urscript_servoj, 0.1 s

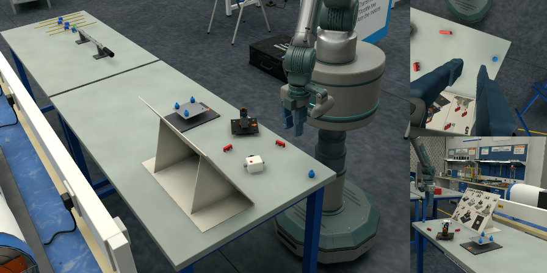R joints -29 33 113 0 35 29, 466 246 152, 0 0 -100, 0 100 0, 32. Torso joints 262. Base. Camera 1262 1044 915, -41 -72 -56, -83 55 -9
servoj([-0.5142, 0.5717, 1.9675, 0.0011, 0.6021, 0.5130])
rq_move(164)
set_torso([0.262])
set_base([0.000, 0.000, 0.0000])

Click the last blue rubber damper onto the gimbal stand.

servoj([-0.5930, 0.6295, 1.9058, 0.0027, 0.6052, 0.5903])
